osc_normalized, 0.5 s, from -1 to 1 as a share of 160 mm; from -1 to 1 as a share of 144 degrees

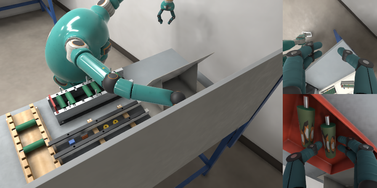R 691 -407 34, 21 17 -96, -98 7 -20, 35, tips 0 -26 145, 12 25 147, -12 25 147. L 486 307 183, -1 0 -100, 100 0 -1, 35, tips 0 27 145, 12 -25 147, -12 -26 147. Base. Camera 584 -1090 984, -11 65 -75, 98 22 5

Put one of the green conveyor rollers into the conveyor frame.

[-0.103, -0.052, 0.280, 0.000, 0.000, 0.000, 0.44, 0.000, 0.000, 0.000, 0.000, 0.000, 0.000, 0.000, 0.000, 0.000, 0.000, 0.000, 0.000, 0.000, 0.000, 0.000, 0.44, 0.000, 0.000, 0.000, 0.000, 0.000, 0.000, 0.000, 0.000, 0.000, 0.000, 0.000, 0.000]
